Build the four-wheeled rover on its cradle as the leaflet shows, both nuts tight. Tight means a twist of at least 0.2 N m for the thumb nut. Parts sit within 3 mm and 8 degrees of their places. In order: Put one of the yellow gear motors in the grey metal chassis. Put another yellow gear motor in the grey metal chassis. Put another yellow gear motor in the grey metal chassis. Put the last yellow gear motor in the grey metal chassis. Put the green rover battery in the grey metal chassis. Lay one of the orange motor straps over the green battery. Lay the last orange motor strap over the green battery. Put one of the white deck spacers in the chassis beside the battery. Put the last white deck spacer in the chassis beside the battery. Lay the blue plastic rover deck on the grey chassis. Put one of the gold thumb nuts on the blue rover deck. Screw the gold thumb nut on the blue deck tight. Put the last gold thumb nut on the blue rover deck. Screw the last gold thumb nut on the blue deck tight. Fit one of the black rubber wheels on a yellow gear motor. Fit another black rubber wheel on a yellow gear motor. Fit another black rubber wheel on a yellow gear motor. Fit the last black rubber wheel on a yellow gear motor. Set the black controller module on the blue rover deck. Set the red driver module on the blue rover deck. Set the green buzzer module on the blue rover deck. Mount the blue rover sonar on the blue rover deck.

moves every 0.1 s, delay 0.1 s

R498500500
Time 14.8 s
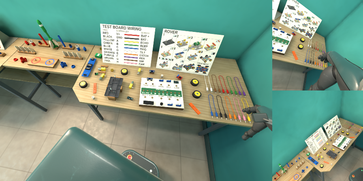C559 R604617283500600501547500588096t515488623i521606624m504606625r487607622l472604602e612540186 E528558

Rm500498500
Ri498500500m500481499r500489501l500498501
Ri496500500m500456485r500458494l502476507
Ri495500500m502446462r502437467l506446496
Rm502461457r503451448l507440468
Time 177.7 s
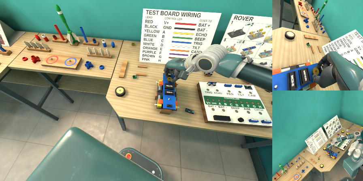C559 R538619339500600499442500582009t514529624i515564625m507544564r490541557l479540552e605555259 E528558

R497498499500541499500
R497499499500545499500
R497499499500550499500r500501499e480519525
R497499500501553498500
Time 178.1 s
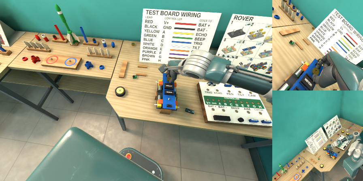C559 R538619339500600499499501600010t514530624i515564625m507545563r490542557l478541551e602556263 E528558

R497499500500554498500e468512535
R497499500500554498500
R497499500500554498500e461505534
R497499500499554499500e459488533
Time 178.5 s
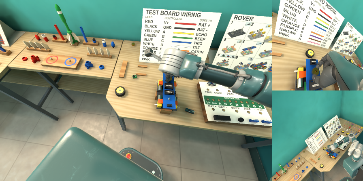C559 R538619339499600500570500572010t514529624i515564625m507545562r490543556l478541551e590563277 E528558

R497499500499554499500e458472531
R497499500499541499500e469475521
R497499500499519499500t505519494
R498499499499505499500
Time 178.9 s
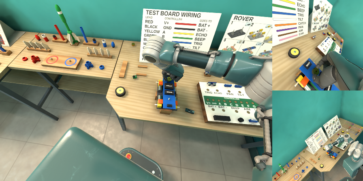C559 R538619339500600500600500507010t514530624i515565625m507545562r490543556l478541551e576555288 E528558

hold
hold
Rt504517495i503482494
Rt502508498i501491498e499496501
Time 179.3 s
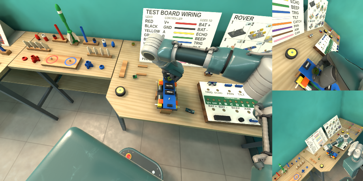C559 R538619339501600500600499503010t515530624i515565625m507545562r490543556l478541551e575554288 E528558

R498498500500496500500t500499500i500500501
R498497500500478500500i500501500e509478494
R499495500499458500500t500498500i500501499
R500495499499448500500t500497500i500501499
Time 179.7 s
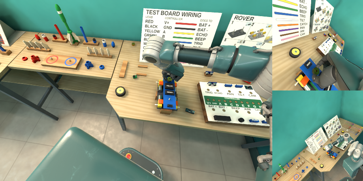C559 R538618339501600500597499524012t515529624i515568626m507545562r490543556l478541551e576550287 E528558

R500498499499446501500t500496500i500502500
R499499499500446501500t500496500i500503500m500500501r500500501l500500501
R499499499500446501500m500499505r500500503l500499503
R500500499500446501500m500499506r500499503e533495465
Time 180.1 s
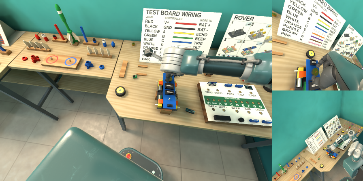C559 R537617339500600499550500586018t515525624i515570626m507545563r490542557l478541551e590544277 E528558

R500500500500447501500t500499500m500500506r500498507l501498505
R500499500500453501500m500500506l500500504
R500500500500460501500m500500505r500500504l500500503e511494484
R500500500500464501500m500499503r500500502l500500502
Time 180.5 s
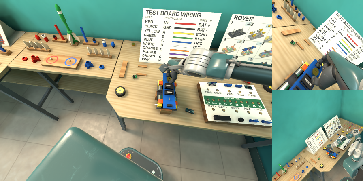C559 R537618339501600499480501598019t515524624i515571625m507544571r490540564l478540557e601543265 E528558

R500499501501467501500i500499500m500500502r500500502
R500500501501470501500
R500500501500471500500l501500501e504523499
R499500500500468500500e505542499
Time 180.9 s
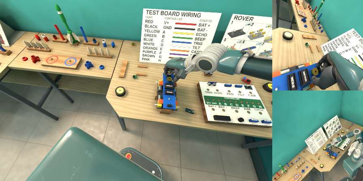C559 R538618339501600500437500578018t515524624i515571625m507543574r490540566l478540558e603541262 E528558

R499500500500462501500e500556503
R499500499500459501500e492551510
R499501499500454500500
R498501500500449500500
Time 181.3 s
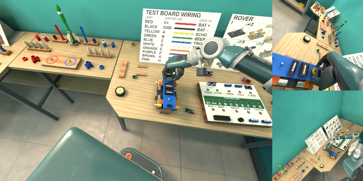C559 R538618339500600500405500533018t515524624i515570625m507544574r490541566l479540559e602560263 E528558

R498499501500446500500
R498500500500447500500e461502539
R499501500500463499500
R499504500
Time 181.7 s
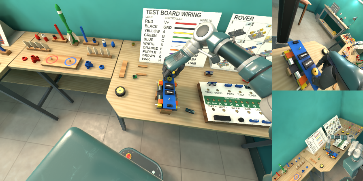C559 R538618339499600500409499459018t515524624i515570625m507544574r490541566l479540559e590566276 E528558

R500503499500497499500
hold
R499500500
hold
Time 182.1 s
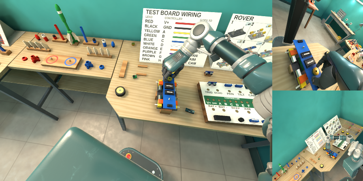C559 R538619339499600500412499453018t515524624i515570625m507544574r490541566l479540559e587566279 E528558

Ri500498500
Rt500506501i500494500
Rt500510501
R498499500500500499500t500504500i500494500
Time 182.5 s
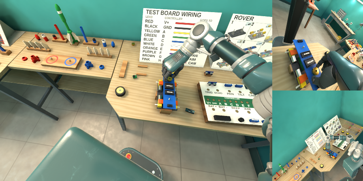C559 R538619339500600500412500453014t515527625i515567626m507544574r490541566l479540559e586566279 E528558

Ri500498500
Rt501507498i501491498m500500499r500500499
R499500500501502500500t502516495i503485495m500500497r500500497l500500498
R499500500501518500500t502521493i503479492
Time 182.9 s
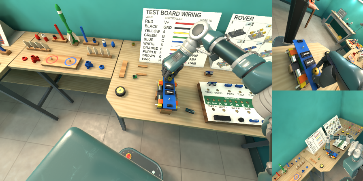C559 R538619340501600500411500454010t515529624i515565626m507544573r490541566l479540559e586566280 E528558

R500500499500539499500i503480493m500500497r500500497l500500497e529499473
R500499498500551500500t502518494i503483494m500500497r500500497
R500499498500554500500t503520494i503481494m500500497r500500497l501501498
R498499498501549500500t504520494m500500497r500500497l501501498e526486470
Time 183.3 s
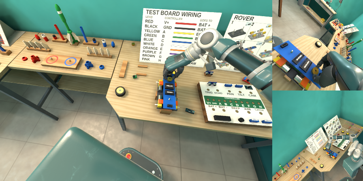C559 R538619340501600500400501509009t513530624i515564625m507544569r490540562l479540556e596565270 E528558

R497499498501543500500m500500497r500500497l500501498e519476478
R497499498501540500500m500500497l500500498
R498499498500537500500t505520493m500500497r500501497l500500498
R497499498500535500500e504487495
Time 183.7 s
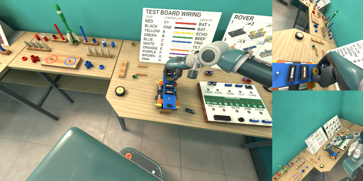C559 R538618340501600500425501566009t513530624i515564625m507544566r490540558l479541553e604557261 E528558

R497499498500535500500t506520493i503481493m500501498l500501498e502499498
R497499498500537500500
R497499499501539500500t506520494r499501499
R496499499501542499500
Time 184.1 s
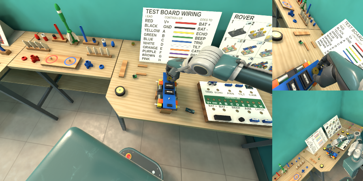C559 R538618339500600499469501595009t514530624i515564625m507545563r490541556l478542551e605554260 E528558

R496499499500548499500
R496499500500552499500
R496500500500554499500e468508536
R496500500500555499500e463508537
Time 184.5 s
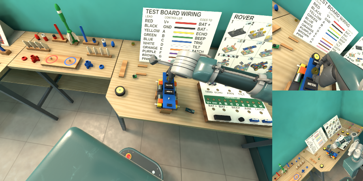C559 R538618339500600500538501593009t514530624i515564625m507545563r490542556l478542551e599558268 E528558

R496500500500555498500e462511534
R497500500500554498500e460496533
R497500501500554499500e459478531
R497499501500548499500e464473525
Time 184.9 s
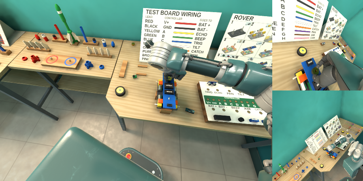C559 R538619339500600500593500537009t513530624i515564625m507545563r490542556l478542551e584560282 E528558

R498499501500528499500
R498499501500510499500
Re497497502
Rt507520493r500501500
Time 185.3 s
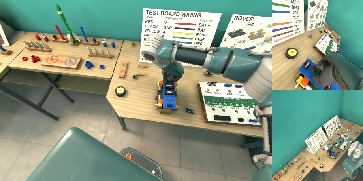C559 R538619339500600500600500503009t513531624i515564625m507545563r490542556l478542551e575554288 E528558

hold
R499500500
hold
hold
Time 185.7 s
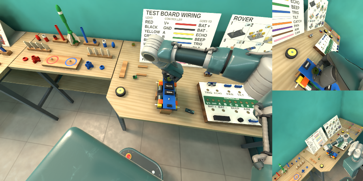C559 R538620339500600500600500503009t514531624i515564625m507545563r490543556l478542551e575554289 E528558

R498499501
Rt505515496i502485496
Rt502505499i501495499
R498498501500497499500t500499500i500501500
R498496502500478500500t500499500e507477495
R498494502500458501500t500498500i500501500
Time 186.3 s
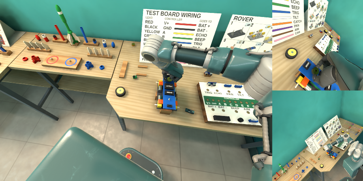C559 R538620339501600500600499504011t513530624i515567626m507545563r490543556l478542551e575554288 E528558

R499494499500448500500t500497500i500501500
R499497498500446500500t500494500i500504500m500500502r500499501l500499501
R499499499500446500500t501495500i500503500m500499505r500497503
R500500499499446501500m499500506r500498506l501498505e535494467
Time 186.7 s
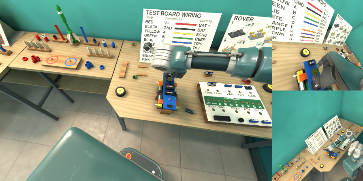C559 R537618340501600500574499568016t513526624i515569626m507545564r490542556l478541551e586544280 E528558

R500500499499446501500t501499500m499500506r500500505l501499504
R500500499500447501500t501500500m500499505r500500503e529495467
R499500499501453501500m500499504r500500502l500500502
R500500500500460501500m500500502r500500502
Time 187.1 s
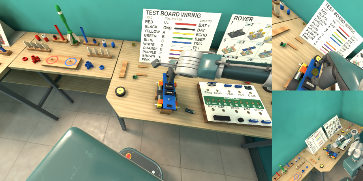C559 R537618339501600499503501600019t514523624i515571626m506544571r490541562l479540555e599542267 E528558

R500500500500464501500m500500502r500500502l500500502
R500499501500468501500r500500502l500500502
R500499501500471501500r500500502
R499500501500472500500l500500501e506523497
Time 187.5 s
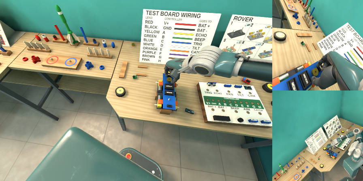C559 R538618339501600499451501587019t515523624i515571626m507543574r490540564l478539558e602539263 E528558

R499501500500470500500l501500501e508543496
R499501499500465500500
R499500499500461501500e495555506
R498499500500456500500e485549516
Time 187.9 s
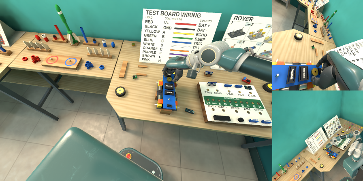C559 R538618340501600500418501557019t515523624i515571626m507543574r490540566l479539559e603552262 E528558

R500502499500451500500
R498500501500447500500
R498500501499446500500
R498501500499458499500e467498530
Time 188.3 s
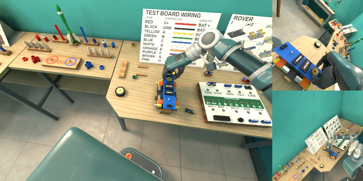C559 R538618340500600500400500490019t515523624i515571626m507543574r490541566l479539559e595567272 E528558

R498503499500479499500
R500504499500494499500
R500503499500499499500
hold
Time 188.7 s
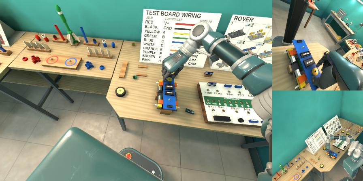C559 R538620339500600500411500454019t515523624i515571626m507543574r490541566l479539559e587567279 E528558

hold
Rt500502500i500495499
R500499499t500508500i500493499
Rt500510500i500494500
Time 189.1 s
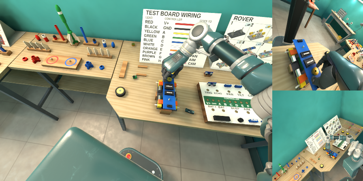C559 R538620340500600500412500453018t515524624i515570626m507543574r490541566l479539559e586567279 E528558

Rt500504500i500496500
Ri501496499
R499500500500504500500t501509497i502489497m500501498r500500498l500500499
R499501499500522500500t502517494i503482494m500500497r500500497l500500497
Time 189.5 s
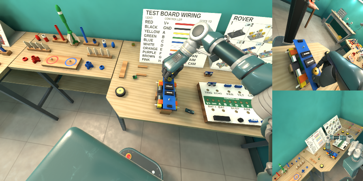C559 R538620339500600500411500453011t515529625i515566626m507543574r490541566l479539559e586567279 E528558

R499500499500542499500t502519494i503481494m500500497e530501472
R499499498501552499500t503520494i503481494m500500497r500500497l501500498
R499499499501553500500t503519494m500500497r500500497l501501498e532491465
R498499499501549501500t504519494m500500497l501501498
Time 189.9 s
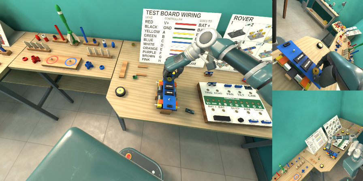C559 R538620339502600500400502503009t514530624i516564625m507543571r490540563l479539556e597567269 E528558

R498499499501543501500m500500497r500500497l500500498e517479480
R498499499501540500500t505519494m500500497l500500498
R497499499500538500500e507484491
R497499499500537500500m500500497r500501498l500501498e504498494
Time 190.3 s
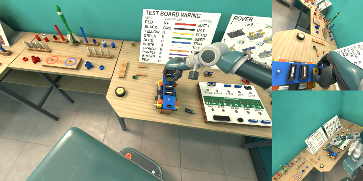C559 R538620340501600500423501564009t513530624i516564625m507544567r490540559l479540554e605559260 E528558

R497499499500537499500
R497499499500539499500
R497499500501541499500t506519494m500501499r500501499l500501499
R497499500501545499500
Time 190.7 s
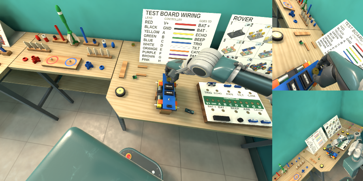C559 R538620339500600499468501595009t513530624i516564625m507544564r490541557l479541552e605559260 E528558

R496499500500551499500
R496499500500554499500r499501499e472508534
R496499501501554498500e467508536
R497499501500554498500e463510535
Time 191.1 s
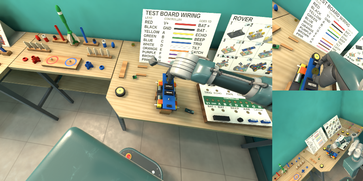C559 R538620339499600499539501592010t514530624i516564625m507545563r490542557l478542551e597563270 E528558

R497499501500555499500e460498535
R497499501500555499500t507520494i502482494e459480534
R497499501499553498500e460469530
R497499501499538498500e470475520
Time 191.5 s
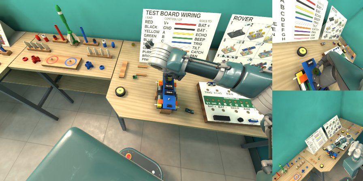C559 R538620340499600500593501537010t514530624i516564625m507545563r490543556l478542551e582561284 E528558

R498498501500517499500
hold
R499499500500501500500
hold
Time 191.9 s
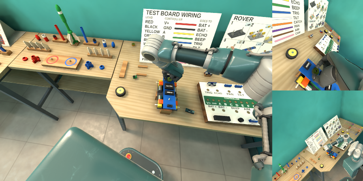C559 R538620339500600500600500503009t516531624i515565625m507545563r490543556l478542551e575555288 E528558

Rt504516494i503483494
Rt502507498i501492498
R498499500500499499500t500499500i500501500e499494501
R498497500500484499500t500499500e506480496
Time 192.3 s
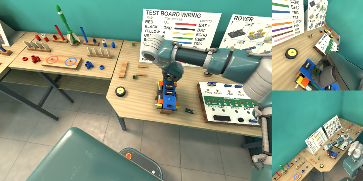C559 R538620339500600500600500503010t516530624i515565625m507545563r490543556l478542551e575555288 E528558

R499495500500463500500t500499500i500502500
R500495499499450501500t500498500i500501500
R499497499499446500500t500496500i500503500
R499498499500446500500t500495500m500499505r500500503l501498502
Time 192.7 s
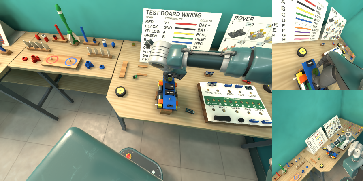C559 R538618339500600500584500555013t516528624i515568626m507545563r490543556l478542551e582547284 E528558

R499499499500446501500m500500506r500499504l500499502e536492467
R500499499500446501500t499498500m500500506r500498507l501498506
R499500499500446500500m499500506l500499504e529494467
R500500499500451500500m500499504r500501503
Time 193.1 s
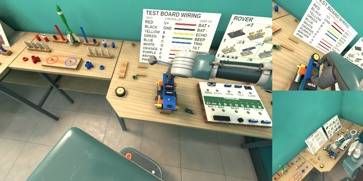C559 R538618339501600499519501598019t515524624i515571626m507544570r490541562l479540555e596544271 E528558

R500499500500458501500m500500503r500500502l500500502
R500500500500463501500m500500502r500500502e507489488
R500500501500466501500
R500499501500469501500r500499501l501500501
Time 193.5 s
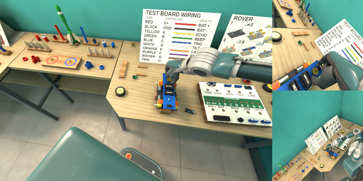C559 R538618339501600499459501591019t515523624i515571626m506543574r490541565l478539558e602541263 E528558

R500499501500471501500e506518496
R499500501500470500500l500500501e508537496
R499500500500466500500
R499500500500462501500
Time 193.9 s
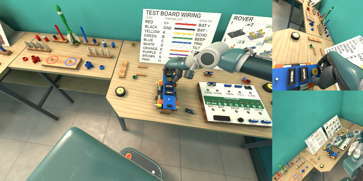C559 R538618339501600500423501564019t515523624i515571626m506543574r490540566l478539559e604547262 E528558

R498500500500458501500e488549514
R499501499500452500500
R500501499500448500500
R498499501500446500500
